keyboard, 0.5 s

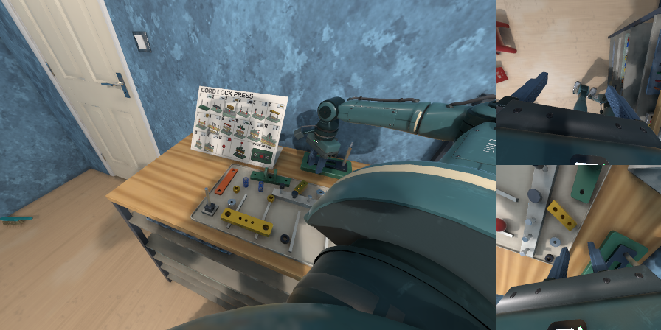R 242 404 509, 0 100 0, -28 0 96, 36. L -448 280 -38, -14 99 11, 62 0 79, 110. Base. Head -42 38. Camera 1317, 0 62 79, 100 0 0

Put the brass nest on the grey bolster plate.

R> a30 f11 s22 q20
